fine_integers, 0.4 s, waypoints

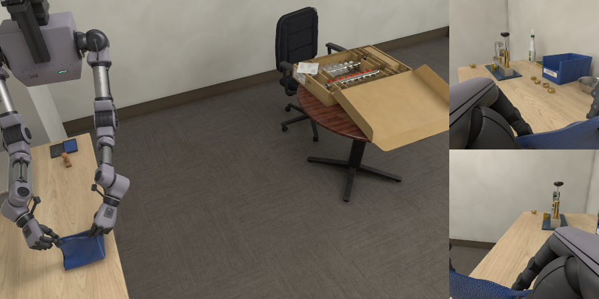R 671 -50 132, 12 63 -77, 98 4 18, 1, tips 15 30 125, 20 46 124, 5 45 63, -12 43 56, -28 40 50. L 666 71 132, 11 -62 -78, -98 6 -18, 1, tips 14 -29 125, 20 -46 124, 5 -45 63, -12 -43 56, -28 -40 51. Base. Camera 1688 397 1322, -74 17 -65, 25 97 -4
67111,-5047,13241,-17797,-19834,-8167,73,1476,2960,12462,2030,4600,12407,500,4467,6275,-1176,4268,5558,-2775,4012,5049,66614,7077,13249,17644,-20031,8071,71,1426,-2938,12458,2027,-4555,12396,500,-4463,6292,-1175,-4262,5564,-2777,-4025,5078,0,0,0

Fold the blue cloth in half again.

62687,-5002,10453,-17682,-20203,-9011,0,1607,4327,12129,1934,3441,11930,500,4467,6275,-1176,4268,5558,-2775,4012,5049,62278,7073,10492,17611,-20491,8827,0,1634,-4333,12091,1929,-3482,11908,500,-4463,6292,-1176,-4262,5564,-2777,-4025,5078,-3,1,0
